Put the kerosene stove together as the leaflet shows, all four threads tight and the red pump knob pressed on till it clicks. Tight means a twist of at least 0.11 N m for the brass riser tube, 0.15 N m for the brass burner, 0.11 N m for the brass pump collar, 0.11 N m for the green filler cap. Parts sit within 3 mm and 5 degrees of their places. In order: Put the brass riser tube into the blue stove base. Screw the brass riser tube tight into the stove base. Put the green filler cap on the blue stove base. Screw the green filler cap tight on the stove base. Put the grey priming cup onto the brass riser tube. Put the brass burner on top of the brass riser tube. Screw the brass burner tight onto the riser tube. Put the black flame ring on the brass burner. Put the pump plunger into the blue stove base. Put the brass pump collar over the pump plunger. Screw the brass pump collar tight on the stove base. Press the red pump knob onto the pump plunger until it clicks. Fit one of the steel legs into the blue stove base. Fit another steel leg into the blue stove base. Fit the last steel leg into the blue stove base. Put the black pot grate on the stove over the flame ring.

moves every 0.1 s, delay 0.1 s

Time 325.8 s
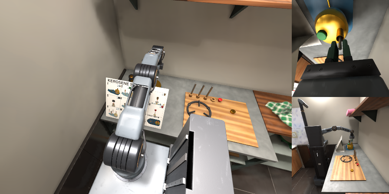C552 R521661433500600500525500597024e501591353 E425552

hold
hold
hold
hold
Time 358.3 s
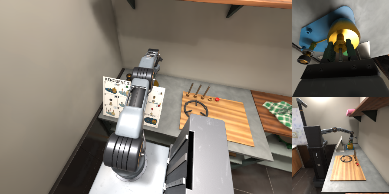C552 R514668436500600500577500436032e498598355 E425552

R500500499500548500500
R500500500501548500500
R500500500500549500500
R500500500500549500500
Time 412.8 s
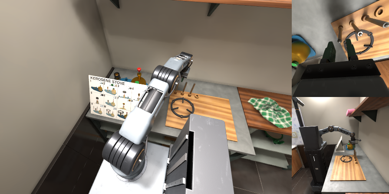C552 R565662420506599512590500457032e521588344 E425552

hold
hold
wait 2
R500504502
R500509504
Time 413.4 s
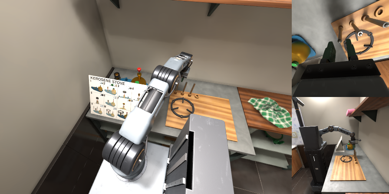C552 R565662421506599512590500457032e521589344 E425552

R499514505
R499516504
R499517502
R499518501
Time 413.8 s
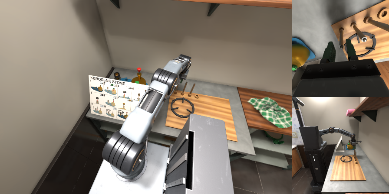C552 R565669422506599512590500457032e521595346 E425552

R500516500
R500513500
R500509500
R500507501
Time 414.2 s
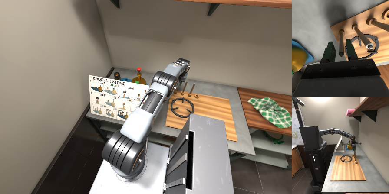C552 R565675422506599512590500457032e522599347 E425552

hold
hold
hold
R500500499500500500495
hold
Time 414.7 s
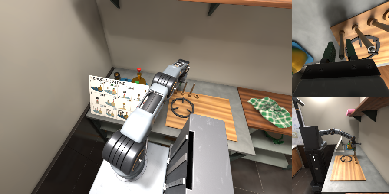C552 R565676423506599512590500457032e522600347 E425552

hold
R500500500500500500495
hold
R500500500500500500495
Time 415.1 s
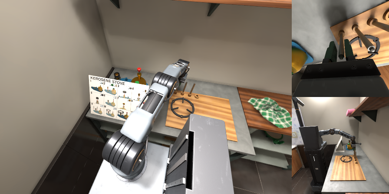C552 R565676422506599512590500457024e522599347 E425552

hold
R500500500500500500495
hold
R499500500500500500496
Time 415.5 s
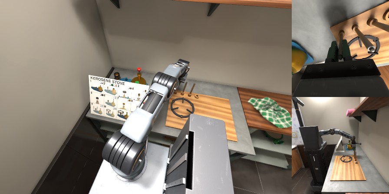C552 R565676422506599512590500457014e522600347 E425552

hold
R499500500500500500496
hold
hold
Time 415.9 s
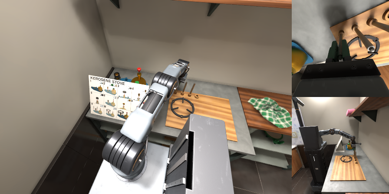C552 R565676422506599512590499457012e522599347 E425552

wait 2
R500492500
R500483500
R499475501
R498473501
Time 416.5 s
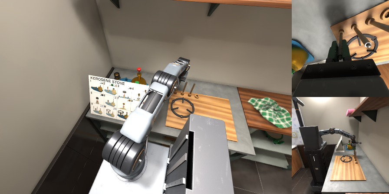C552 R565670423506599512590499457012e521596346 E425552

R496471501
R495471499
R493471498
R491471498500499500500
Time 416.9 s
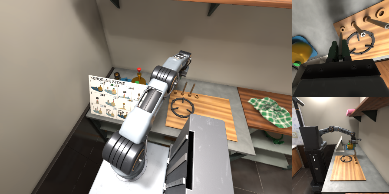C552 R563657422506599512590500457012e519587344 E425552

R490473498500496500500
R489476497500493500500
R489479497500492500500
R489482498500493500500
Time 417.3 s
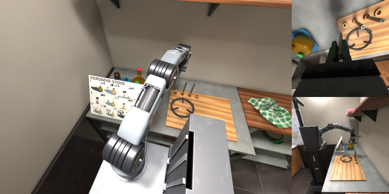C552 R558647421505599513594500465012e517578342 E425552

R491486498500495500500
R493490498
R496494499500499501500
hold
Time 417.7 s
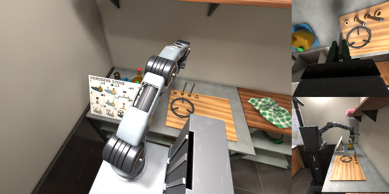C552 R555642421504599513595500470012e515574341 E425552

hold
hold
hold
R487498500500496499500
R473498500500491500500
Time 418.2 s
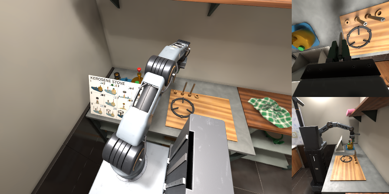C552 R554642421504599513596500471012e514573340 E425552

R464497500500487500500
R462498500499484500500
R460497501499483500500
R457497502500482500500
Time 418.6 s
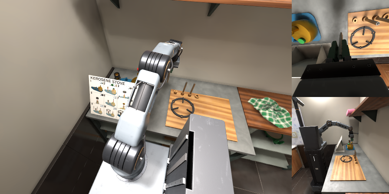C552 R539642421501599513600500491012e506566339 E425552

R455498502500482500500
R454499503500483500500
R455499503500483501500
R458499502500483501500
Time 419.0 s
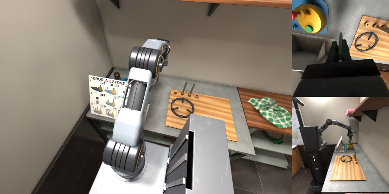C552 R519641422498599513598500518012e498562338 E425552

R461499503500483500500
R461499504500483500500
R460499503500483500500
R459499501500482500500
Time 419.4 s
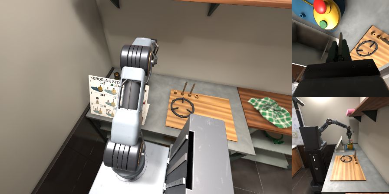C552 R501641424494599512590500543012e491561339 E425552

R459499500500482500500
R457499500500483500500
R457500500500483501500
R458501501499483501500
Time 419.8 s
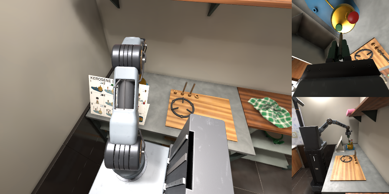C552 R482641424491599510575500566012e484561340 E425552

R459502502499483500500
R459504503500482500500
R460506501501482500500
R462509500500483500500
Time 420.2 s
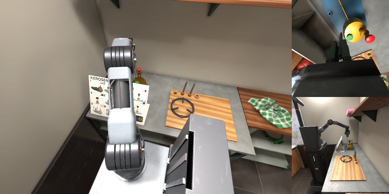C552 R464642425489599507555500584012e476565342 E425552

R464513500500485500500
R468518500500487500500
R474523500500490501500
R481528501500494501500
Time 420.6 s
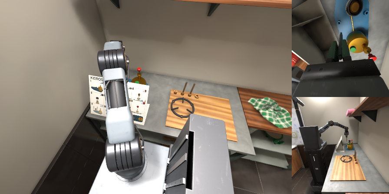C552 R449649425488599504535500594012e470571345 E425552

R488531502500497500500
R494530502
R498524501
R500518500
